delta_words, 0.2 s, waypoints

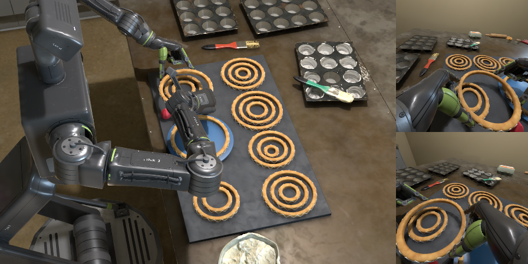R -4 1416 1283, -21 85 47, 91 -1 42, 67, tips 12 -10 123, 14 100 125, 6 44 69, -10 40 62, -22 40 56. L -68 1416 1420, 29 74 -61, -90 1 -43, 69, tips 12 12 123, 13 -100 125, 6 -44 69, -10 -41 61, -21 -40 55. Base. Camera 2288, 0 77 63, 100 0 0

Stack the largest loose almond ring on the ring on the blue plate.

R right 12 up 7 near 48 tipaway 0 close 2t503502501i501500501m500500502r500501500l500500501 L right 14 up 9 near 52 tipaway 0 close 16t504491503i502503501m500500500r500500500l500501501 B500500500
